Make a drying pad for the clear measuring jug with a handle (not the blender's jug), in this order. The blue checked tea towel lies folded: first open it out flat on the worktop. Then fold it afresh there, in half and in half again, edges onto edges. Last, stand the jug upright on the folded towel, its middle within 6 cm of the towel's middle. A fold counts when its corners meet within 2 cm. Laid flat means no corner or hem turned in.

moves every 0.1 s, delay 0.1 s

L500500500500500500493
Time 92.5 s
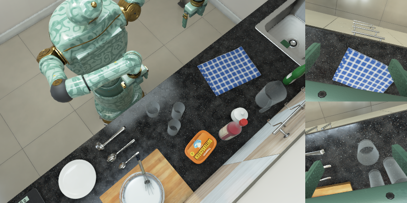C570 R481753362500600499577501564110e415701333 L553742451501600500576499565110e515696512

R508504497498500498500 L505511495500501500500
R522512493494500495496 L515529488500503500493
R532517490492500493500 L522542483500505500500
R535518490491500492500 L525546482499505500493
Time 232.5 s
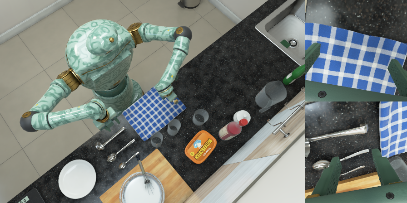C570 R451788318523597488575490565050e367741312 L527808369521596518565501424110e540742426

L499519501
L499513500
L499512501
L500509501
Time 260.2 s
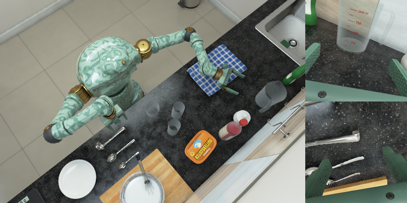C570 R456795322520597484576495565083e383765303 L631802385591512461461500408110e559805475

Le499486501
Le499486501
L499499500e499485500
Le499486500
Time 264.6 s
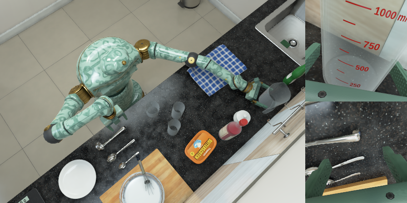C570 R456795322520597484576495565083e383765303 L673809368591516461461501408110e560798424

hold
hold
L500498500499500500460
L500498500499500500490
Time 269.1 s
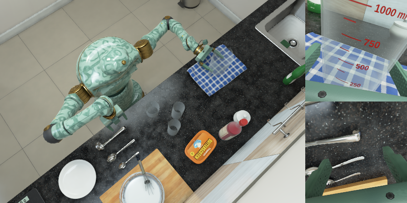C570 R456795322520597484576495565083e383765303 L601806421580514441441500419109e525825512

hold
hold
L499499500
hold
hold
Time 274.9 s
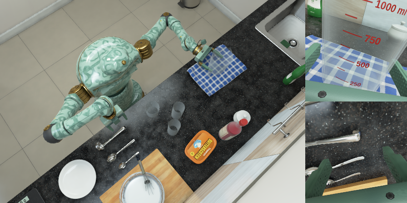C570 R456795322520597484576495565083e382765303 L600805421580509441441500419109e523819515

L500505501
L500508501
L499508500499500500510
hold
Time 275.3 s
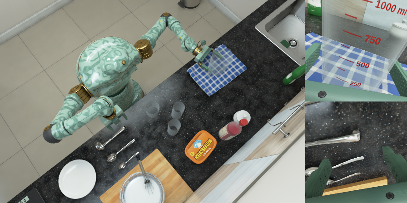C570 R456795322520597484576495565083e382765303 L601807421580508441441500419109e523819515

hold
L499500501
hold
L500501500
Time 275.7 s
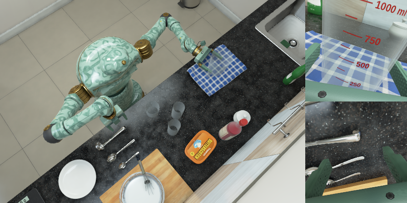C570 R456795322520597484576495565083e382765303 L600808421580508441441500419110e522820515

L500501500501500500500
L499501501502500503500
L498502502504500506500e501493500
L497503502505500507500
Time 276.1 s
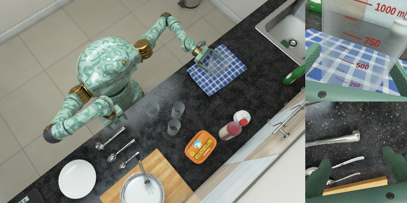C570 R456795322520597484576495565083e382765303 L600809421580512441441500419110e522819515

L497503502505500506500
L495503504504500504500
L492503506
L490502507
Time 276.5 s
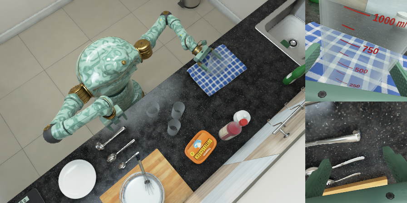C570 R456795322520597484576495565083e382765303 L599810422579520442441500419110e522816516

L491500507
L494499504
hold
hold
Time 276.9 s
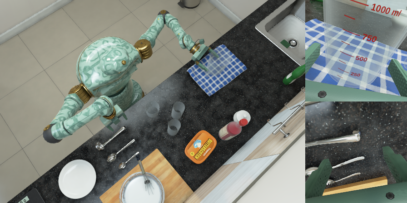C570 R456795322520597484576495565083e383765303 L596810424579521442441500419110e518816518

L490495508
L480488516e477501510
L478478520502500502500e477494510
L483470519503500504500e485484506
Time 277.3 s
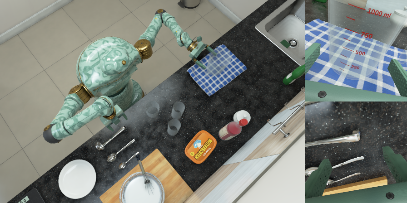C570 R456795322520597484576495565083e383765303 L590807429579521442441500419110e514816520

L490462517505500506500e496474502
L494454516506500508500e506470499
L496450515507500509500e516470494
L496449515507500508500e519472491
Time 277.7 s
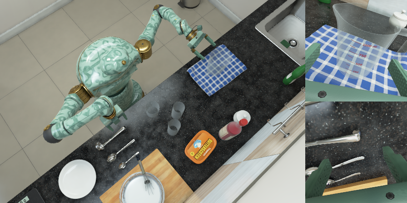C570 R456795322520597484576495565083e383765303 L586790436576533444441500419110e511807521

L496449515506500508500
L496453514506500508500
L497470508
L499488503
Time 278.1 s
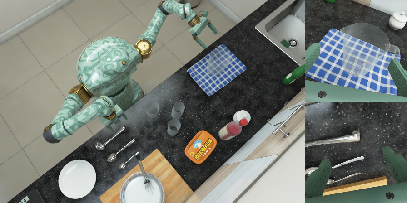C570 R456795322520597484576495565083e383765303 L584770441571547448441500419110e519795517

L500498501500500500500
hold
hold
hold
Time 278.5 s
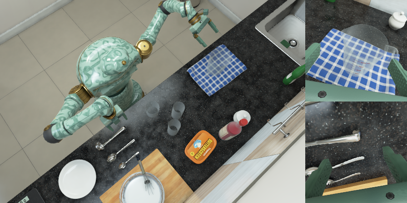C570 R456795322520597484576495565083e383765303 L584769442571548448441500420110e520793516

hold
hold
hold
hold
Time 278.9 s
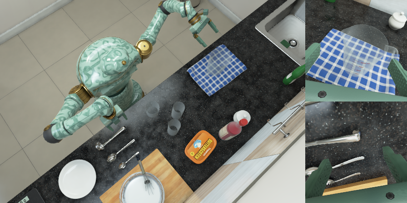C570 R456795322520597484576495565083e383765303 L584769442571548448441500420110e520793516

hold
hold
hold
hold
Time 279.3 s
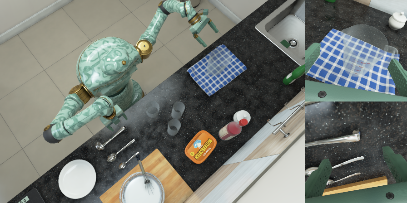C570 R456795322520597484576495565083e383765303 L584769442571548448441500420110e520793516

done
